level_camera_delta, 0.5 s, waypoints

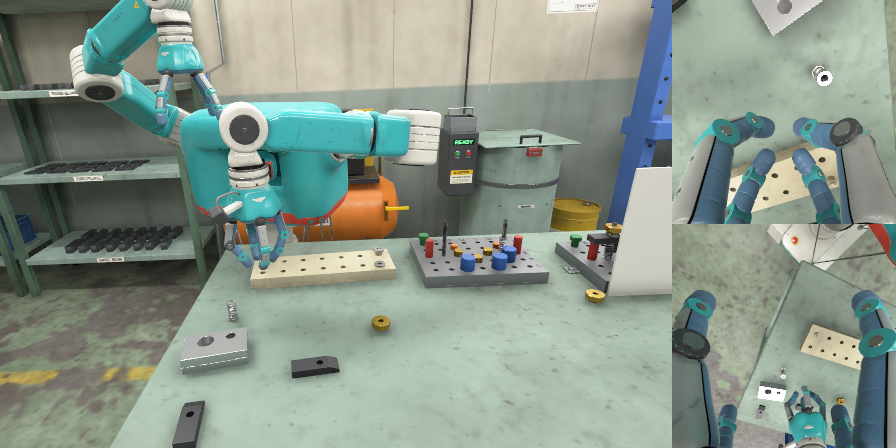R -291 73 808, 0 100 0, 93 0 -36, 126, tips 0 -73 123, 72 0 123, 0 72 123, -72 0 123. L -138 288 598, 0 100 0, -91 1 -42, 25, tips 0 19 123, 19 0 123, 0 -20 123, -19 0 123. Base. Camera 395, -1 36 93, 100 4 0

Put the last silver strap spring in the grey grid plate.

R500500500 L446531484500505500500t500500500i500500500m500500501r500500500 B500500500
